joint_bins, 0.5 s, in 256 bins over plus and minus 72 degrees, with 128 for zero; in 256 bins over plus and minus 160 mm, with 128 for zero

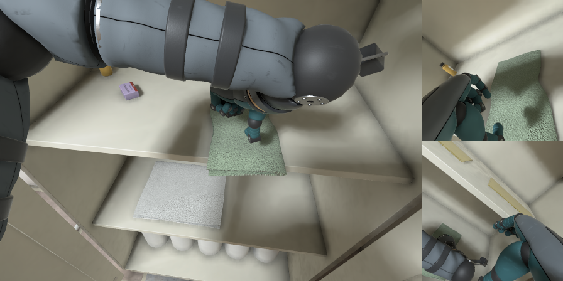R joints 169 16 -87 75 107 -109 62, 291 -36 1314, 32 -7 -94, 94 -6 33, 96, tips 15 -12 123, 21 106 124, 4 106 125, -13 107 122, -28 104 102. L joints 125 7 -100 100 81 -102 116, 445 -3 1005, 16 8 -98, -86 -48 -18, 30, tips 16 -16 111, 16 -78 112, 6 -43 74, -10 -40 66, -21 -39 59. Torso joints 618. Camera 134 10 1262, 70 9 -71, 13 -99 0

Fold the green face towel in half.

128 128 128 128 128 128 128 255 128 128 128 128 128 128 128 128 128 128 128 128 128 128 128 131 140 129 169 110 135 133 84 127 129 130 128 127 129 128 128 127 128 129 128 128 128 129 128
